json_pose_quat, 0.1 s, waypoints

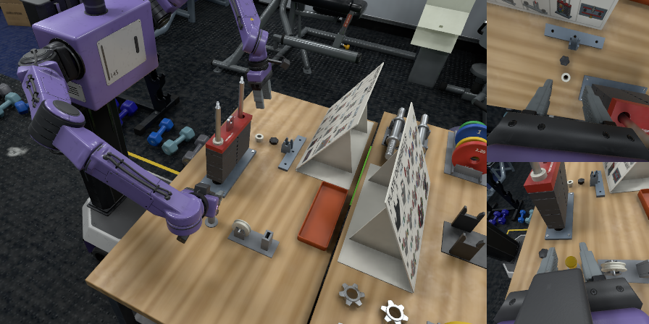R 582 -238 871, -15 81 -57, 98 18 0, 42. L 552 178 927, 22 1 -98, 3 -100 -1, 54. Base. Camera 923 -804 1631, -29 66 -69, 90 44 5
{"right": {"position": [0.582, -0.238, 0.871], "rotation": [0.356, -0.568, -0.680, -0.296], "gripper": 0.042}, "left": {"position": [0.552, 0.178, 0.927], "rotation": [0.006, -0.994, -0.012, -0.111], "gripper": 0.054}, "base": [0.000, 0.000, 0.000]}

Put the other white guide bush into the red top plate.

{"right": {"rotation": [0.355, -0.573, -0.676, -0.298]}, "left": {"position": [0.576, 0.156, 0.916], "rotation": [0.001, -1.000, -0.002, -0.008]}}
